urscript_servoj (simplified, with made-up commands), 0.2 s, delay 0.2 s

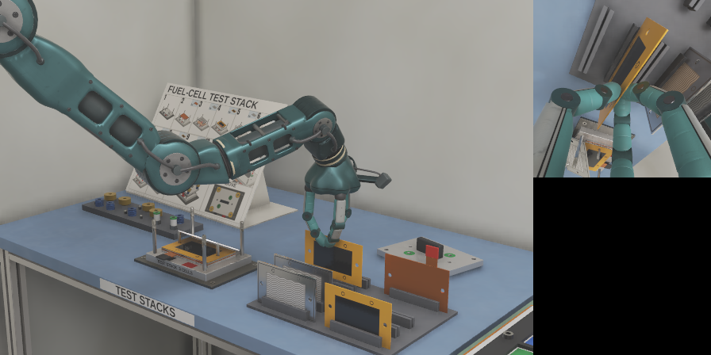R joints 6 40 68 16 -74 157, 639 -27 98, -5 2 -100, -95 -31 4, 0, tips 0 -10 151, 6 3 152, -6 3 153. Torso joints 745. Base. Camera -216 -1256 641, 49 83 -27, 86 -51 0
servoj([0.1027, 0.6975, 1.1882, 0.2824, -1.2903, 2.7424])
rq_move(255)
set_thumb([0.000, -0.010, 0.151])
set_index([0.006, 0.003, 0.152])
set_middle([-0.006, 0.003, 0.153])
set_torso([0.745])
set_base([0.000, 0.000, 0.0000])

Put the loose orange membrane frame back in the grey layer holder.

servoj([0.1033, 0.6897, 1.1371, 0.2927, -1.2346, 2.7163])
set_thumb([0.000, 0.001, 0.145])
set_index([-0.009, -0.005, 0.141])
set_middle([0.011, -0.006, 0.141])
set_base([0.000, 0.000, 0.0001])
